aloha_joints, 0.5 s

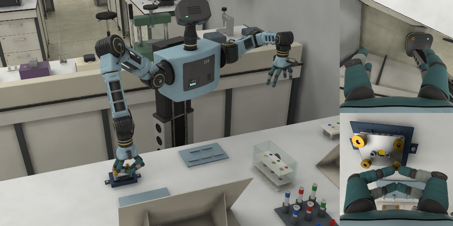R joints -1 138 -54 124 -51 21 90, 276 -506 54, 14 -3 -99, 26 96 1, 5, tips 19 -10 109, 19 11 110, -19 6 107, -19 -6 107. L joints 97 110 -77 134 -78 106 -64, 279 402 211, 0 0 -100, 0 -100 0, 112, tips 19 66 131, 19 -66 131, -19 -66 131, -19 66 131. Torso joints 756. Base. Camera 1361 -1053 988, -72 50 -48, 59 81 -4
[1.696, 1.914, -1.340, 2.339, -1.356, 1.850, -1.120, 1.00, 0.019, 0.066, 0.131, 0.019, -0.066, 0.131, -0.019, -0.066, 0.131, -0.019, 0.066, 0.131, -0.025, 2.400, -0.939, 2.163, -0.885, 0.362, 1.578, 0.04, 0.019, -0.010, 0.109, 0.019, 0.011, 0.110, -0.019, 0.006, 0.107, -0.019, -0.006, 0.107, 0.756, 0.000, 0.000, 0.000]

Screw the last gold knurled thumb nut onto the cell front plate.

[1.695, 1.915, -1.341, 2.339, -1.356, 1.849, -1.122, 1.00, 0.019, 0.066, 0.131, 0.019, -0.066, 0.131, -0.019, -0.066, 0.131, -0.019, 0.066, 0.131, -0.331, 2.587, -0.848, 2.172, -0.628, 0.271, 2.773, 0.00, 0.019, -0.004, 0.105, 0.019, 0.004, 0.104, -0.019, 0.002, 0.104, -0.019, -0.001, 0.104, 0.756, 0.000, 0.000, 0.000]
